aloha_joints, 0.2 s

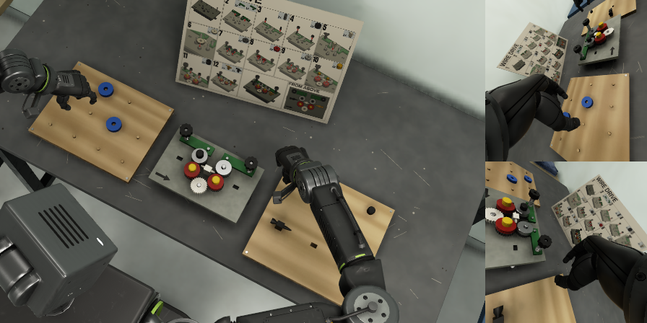R joints 92 58 -110 102 88 -34 -2, 535 -208 129, 0 1 -100, 71 71 1, 16, tips 12 19 104, 13 60 106, 5 37 62, -8 34 55, -18 33 50. L joints 76 81 -90 118 87 -42 -9, 448 277 148, 0 0 -100, -71 70 0, 28, tips 12 -12 104, 12 -67 105, 5 -37 62, -8 -34 55, -18 -33 50. Torso joints 810. Base. Camera 34 -251 1396, 35 10 -93, 46 -89 8
[1.318, 1.411, -1.569, 2.067, 1.516, -0.729, -0.160, 0.34, 0.012, -0.012, 0.104, 0.012, -0.067, 0.105, 0.005, -0.037, 0.062, -0.008, -0.034, 0.055, -0.018, -0.033, 0.050, 1.597, 1.019, -1.923, 1.779, 1.544, -0.591, -0.037, 0.20, 0.012, 0.019, 0.104, 0.013, 0.060, 0.106, 0.005, 0.037, 0.062, -0.008, 0.034, 0.055, -0.018, 0.033, 0.050, 0.810, 0.000, 0.000, 0.000]

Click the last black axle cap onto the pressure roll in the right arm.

[1.318, 1.410, -1.569, 2.066, 1.516, -0.729, -0.160, 0.35, 0.012, -0.011, 0.104, 0.013, -0.067, 0.105, 0.005, -0.037, 0.062, -0.008, -0.034, 0.055, -0.017, -0.033, 0.049, 1.538, 1.093, -1.846, 1.614, 1.807, -0.645, -0.420, 0.21, 0.012, 0.020, 0.104, 0.013, 0.060, 0.106, 0.005, 0.037, 0.062, -0.008, 0.034, 0.055, -0.018, 0.033, 0.050, 0.810, 0.000, 0.000, 0.000]
